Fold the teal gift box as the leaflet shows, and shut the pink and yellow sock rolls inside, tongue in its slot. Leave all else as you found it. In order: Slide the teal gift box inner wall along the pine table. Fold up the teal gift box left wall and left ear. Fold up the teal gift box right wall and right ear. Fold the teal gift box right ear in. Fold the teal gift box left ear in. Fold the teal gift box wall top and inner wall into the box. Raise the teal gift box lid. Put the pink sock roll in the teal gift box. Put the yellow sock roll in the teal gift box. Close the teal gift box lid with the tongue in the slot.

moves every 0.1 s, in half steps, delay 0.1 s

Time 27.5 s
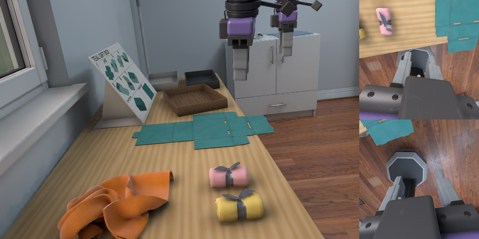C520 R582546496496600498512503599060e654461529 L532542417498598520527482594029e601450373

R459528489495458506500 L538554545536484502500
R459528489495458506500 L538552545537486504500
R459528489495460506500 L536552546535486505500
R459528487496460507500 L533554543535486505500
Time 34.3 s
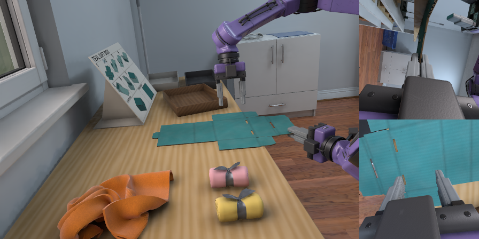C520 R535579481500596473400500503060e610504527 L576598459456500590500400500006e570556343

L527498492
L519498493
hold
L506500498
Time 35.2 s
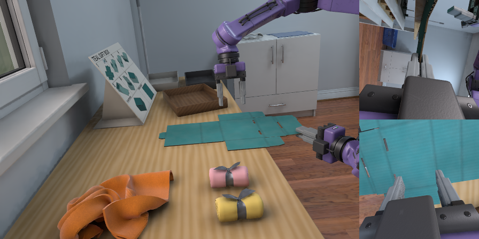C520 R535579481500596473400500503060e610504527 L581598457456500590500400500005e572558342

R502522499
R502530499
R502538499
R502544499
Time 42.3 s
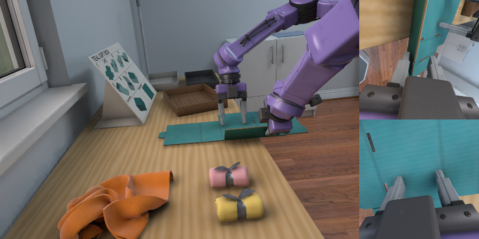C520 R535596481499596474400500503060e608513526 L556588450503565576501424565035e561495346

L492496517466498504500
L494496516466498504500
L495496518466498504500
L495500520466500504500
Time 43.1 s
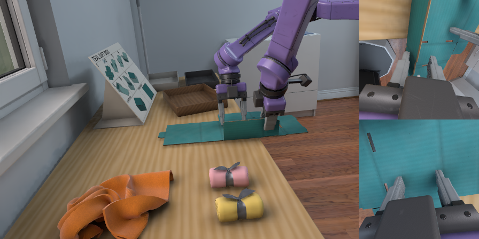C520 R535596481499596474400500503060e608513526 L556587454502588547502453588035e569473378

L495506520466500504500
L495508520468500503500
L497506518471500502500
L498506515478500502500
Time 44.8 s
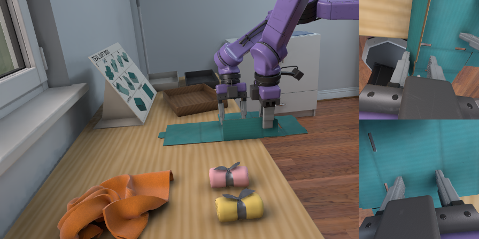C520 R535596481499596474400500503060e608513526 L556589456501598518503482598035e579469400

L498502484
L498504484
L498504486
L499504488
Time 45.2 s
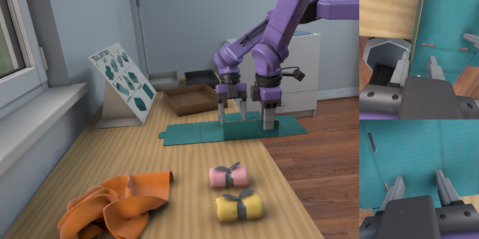C520 R535596481499596474400500503060e608513526 L556589453501598518503482598035e579469398

L500502492
L500502494
hold
hold
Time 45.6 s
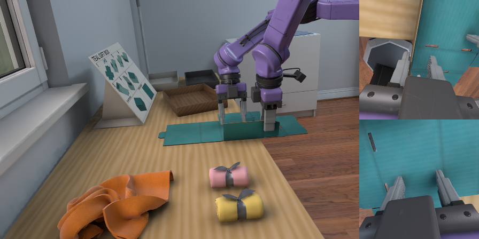C520 R535596481499596474400500503060e608513526 L556590452501598518503482598035e579468397

hold
L499500502
L497500505
L494500508
L491500513500502500500
L492500517
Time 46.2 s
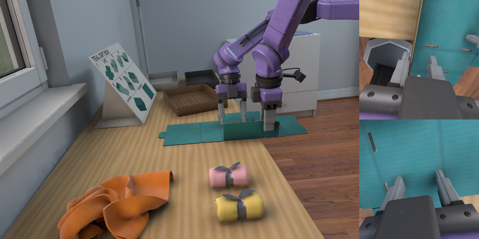C520 R535596481499596474400500503060e608513526 L555590452501598518503482598035e579468397

L495498520
L498498521
L498500521
L498502523
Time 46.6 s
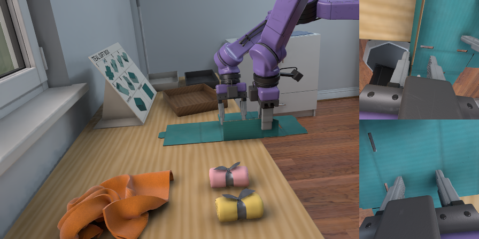C520 R535596481499596474400500503060e608513526 L555589456501598518503482598035e579470399

L496506524
L498508521
L499508519
L500508515
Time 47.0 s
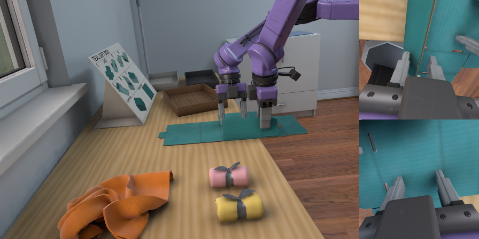C520 R535596481499596474400500503060e608513526 L554590459501598518503482598035e579471402

L501506512
L500504508
hold
hold
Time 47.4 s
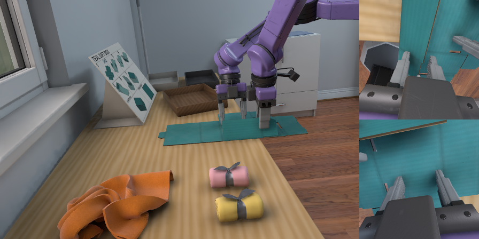C520 R535596481499596474400500503060e608513526 L554591460501598518503482598035e579472403

hold
L500500500
L499498496
L498496492
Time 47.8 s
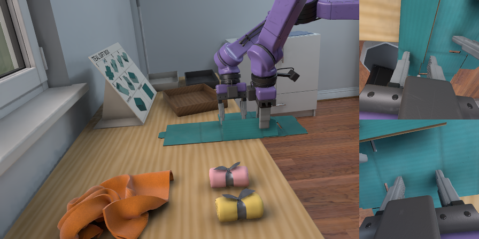C520 R535596481499596474400500503060e608513526 L554591461501598518503482598035e579472403

L496494487
L497494482
L498494478
L498496478
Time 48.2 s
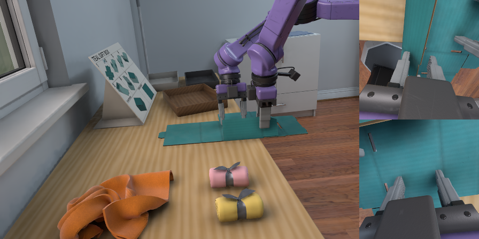C520 R535596481499596474400500503060e608513526 L554590458501598518504482598035e579471400

L498498478
L498500478
L498502480
L498504484
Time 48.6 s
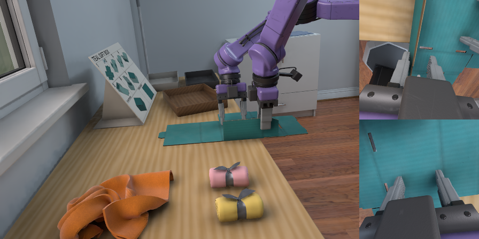C520 R535596481499596474400500503060e608513526 L554589455501598518504482598035e578470399

L499504490
L500504494
hold
hold
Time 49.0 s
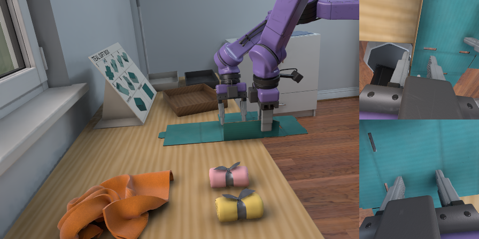C520 R535596481499596474400500503060e608513526 L554590453501598518503482598035e578469397

hold
L500500500504500499500
L500500500508500500500
L499500498515500500500
L501500496520500498500
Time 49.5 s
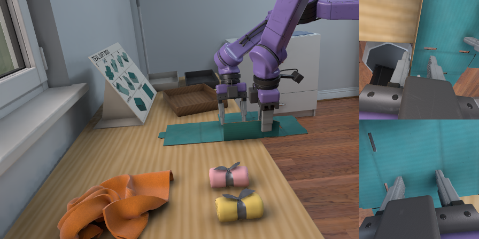C520 R535596481499596473400500503060e608513526 L554590453501598520504480598035e578469396

L502500493527500499500
L502498491530500497500
L501498489535500498500
L501498489535500498500
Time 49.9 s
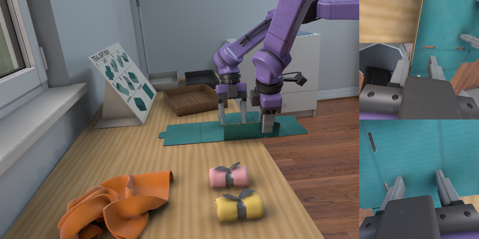C520 R535596481499596473400500503060e608513526 L554590452502594534503466594034e573470388

L501500489535500498500
L502502491535500498500
L500502492535500498500
L499502490535500498500
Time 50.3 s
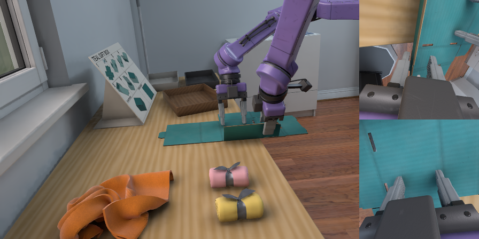C520 R535596481499596473400500503060e608513526 L555590450502584554503446584034e565477369

L499502488533500499500
L499502488530500497500
L498502492524500497500
L498502494518500499500
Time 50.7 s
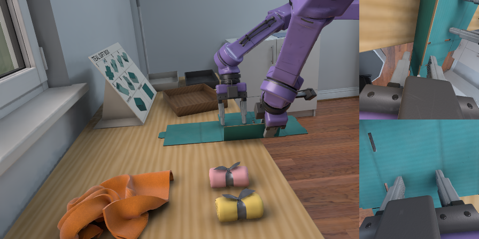C520 R535596481499596474400500503060e608513526 L555590448503574568503432574034e561489353

hold
hold
hold
hold
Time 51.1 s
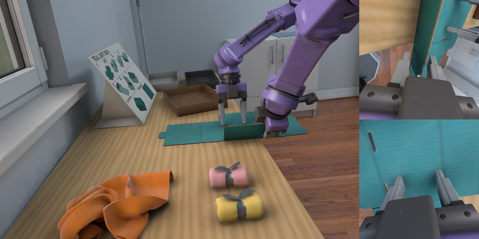C520 R535596481499596474400500503060e608513526 L555590448503571571503429570034e561493349

L499498502496500499500
L497498503492500500500
L493496506484500501500
L493496506477500500500
L490494507469500501500
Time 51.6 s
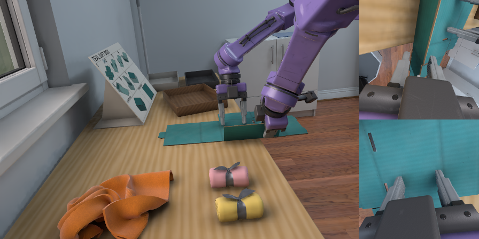C520 R535596481499596474400500503060e608513526 L554589448503574567503433574034e562487355

L488492508463500502500
L488492510461500503500
L493494512459500503500
L498494515461498503500
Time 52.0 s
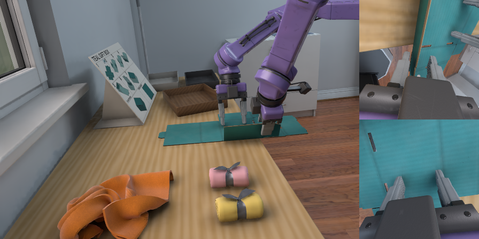C520 R535596481499596474400500503060e608513526 L553588450503586552504448585034e567475372

L501496516461500503500
L502494520471500502500e535474579
L500494523480500502500e524488555
L501494527e512498534
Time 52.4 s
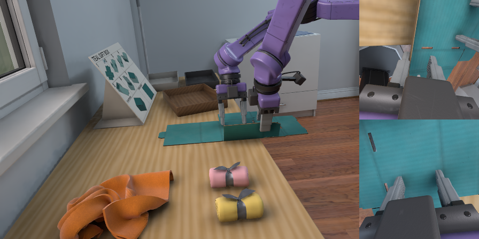C520 R535596481499596473400500503060e608513526 L553588452502594534504466594035e573470386

L501498527e508502527
L500502529
L500504529
L502508529
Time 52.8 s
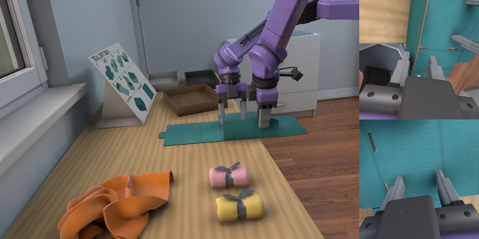C520 R535596481499596474400500503060e608513526 L553587456501595531504469595035e574470390

L501510527
L503514524
L500516523
L502516520
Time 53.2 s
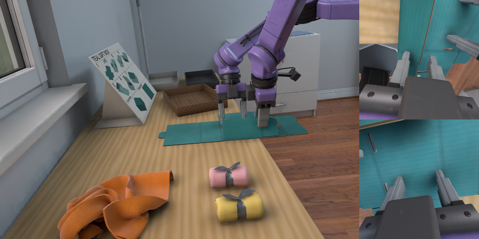C520 R535596481499596474400500503060e608513526 L553589461501595531504469595035e574472394

L501516518
L502514514
L501514512
hold
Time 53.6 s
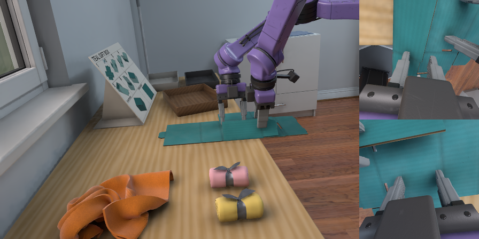C520 R535596481499597474400500503060e608513526 L553590462501595531504469595035e574473396

hold
L498512509
hold
hold
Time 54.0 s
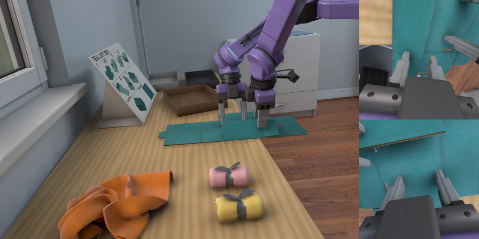C520 R535596481499597474400500503060e608513526 L553590463501595530504470595035e574473397

L498508507
L497506505
L497504505
hold
L497506505
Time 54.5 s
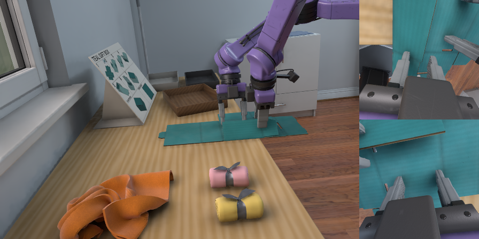C520 R535596481499596474400500503060e608513526 L553590463502595530504470595035e574473396

hold
hold
hold
R500508500
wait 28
L496504501
L496500499
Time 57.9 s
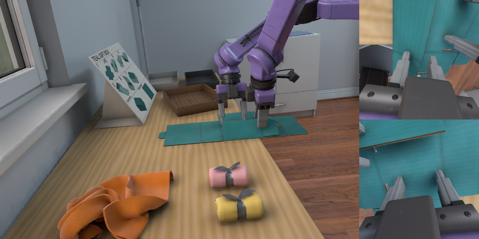C520 R535596481499597474400500502060e608513526 L554590463502595531504469595035e574473396

L494496495
L493494490
L493490483
L496488478
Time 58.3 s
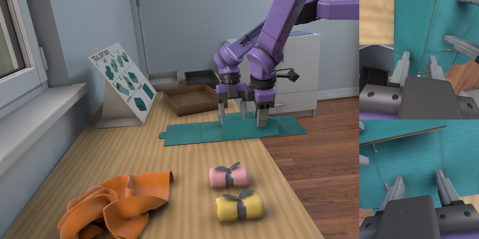C520 R535596481500596474400500502060e608513526 L553589461501595531504469595035e574472394

L497490474
L496492472
L498496471
L500498471
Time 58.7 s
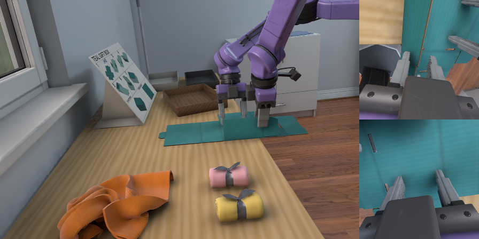C520 R535596481500596474400500502060e608513526 L553587457501595531504469595035e574470391

L500502471
L498504471
L497506474502500499500
L498506478504500499500
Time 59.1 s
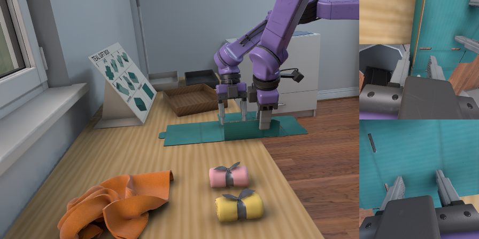C520 R535596481500596474400500503060e608513526 L553588452501595532504468595034e574469387

L498506484506500498500
L497504488506500498500
hold
hold
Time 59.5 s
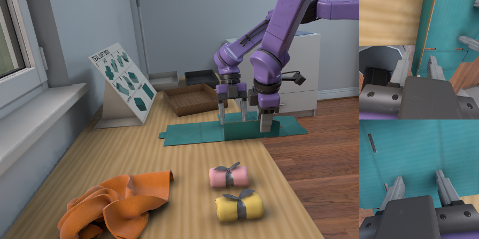C520 R535596481500596474400500503060e608513526 L552588450502594534504465594034e572470384

hold
hold
R502498501 L499496498
R503488503 L500488494
R506470507 L501476489
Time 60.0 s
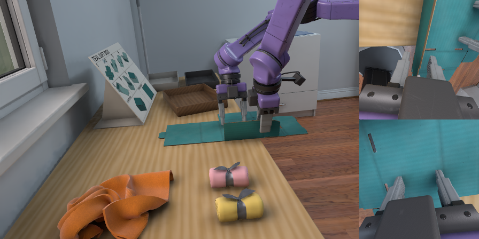C520 R536596481500596474400500503060e608512526 L552588450502594535503465594034e572470383

R509452510498502499475 L502466487
R514446513495506497500 L502458485500502500500
R515450516493510496500 L498454486499506502530
R518464518490516493500 L493458490499512502500
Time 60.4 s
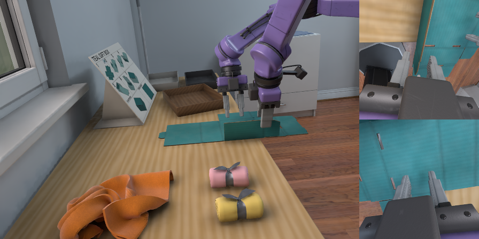C520 R537588483500596472400501505035e611508529 L552582448502594535504465594052e575466379

R518476518487520489500 L488466493497518505500
R520488517484524488500 L482478501498522507500
R520496517482526487500 L479486506498528507500
R521500517479528485500e526518532 L477494513498532509500
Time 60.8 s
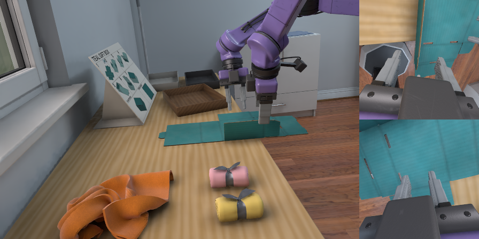C520 R540585485501594465401507515035e613507532 L550577447502594534514466593064e576465376

R523500516479528485500 L477498513498534509500
R523500516479528485500 L475500515496536509500
R523500516479528485500 L477502515496536509500
R523502516479528485500 L475500515496536509500
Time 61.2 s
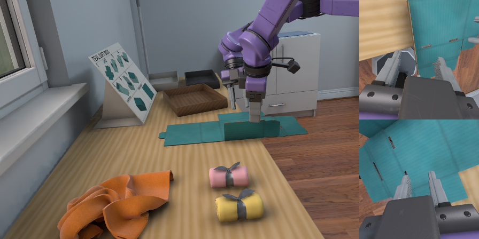C520 R544585489502588453407519531035e619510538 L546577450504595531536469588064e572469376

R523502516479528485500 L475500513497536511500e479526498
R523502514479528485500 L473498516499536511500e479526498
R521500515479530485500 L475498515499536511500e480526502
R519498515479530485500 L475498515498536509500e483524507
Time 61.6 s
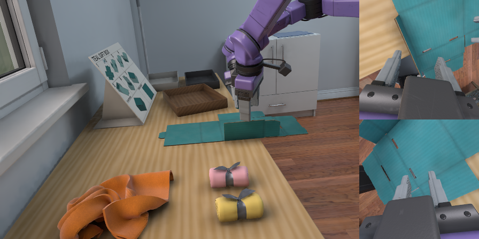C520 R547586491501583444413529541035e622511542 L542577452505596529552473581064e569472375

R520498517480530487500 L475500515496534509500e484522509
R520500517480528487500 L476500517496534509500
R521500517480528487500 L476500517497536511500
R521502517479528485500 L475502515497536511500
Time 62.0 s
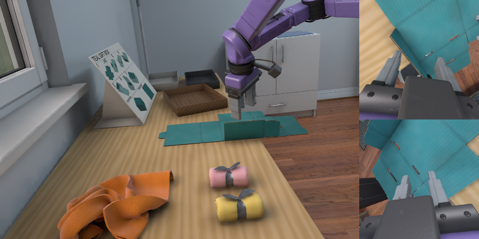C520 R551586494497575434425541552035e629513547 L538577455505596526570478568064e566477377

R521500517479528485500 L475500513497536511500
R520500517479528485500 L475500513496536509500
R518500518479528485500 L477498515498536509500
R518500520479528485500 L475500513498536509500
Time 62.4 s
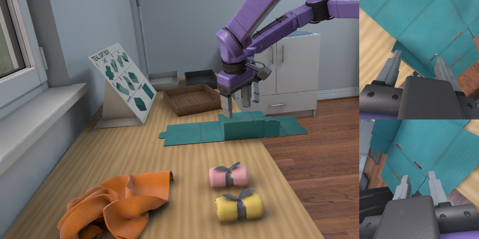C520 R554586497492568427438553557035e635515551 L534577457505597523584483552064e564480379

R516500520479528485500 L474500512499536511500
R518498520480528487500 L474500512497536511500
R518498520480530487500 L474500512497536511500
R519498522480530487500 L473498514497536511500
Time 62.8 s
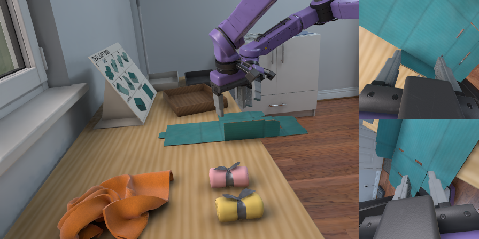C520 R557586500484560422452564559035e641517554 L530577459504598521593488534064e562484381

R518498520479528485500 L473500514497536511500
R518496520479528485500 L473500516498536509500
R518496520479528485500 L476500517498534509500
R518496520479528485500 L477502515498532509500
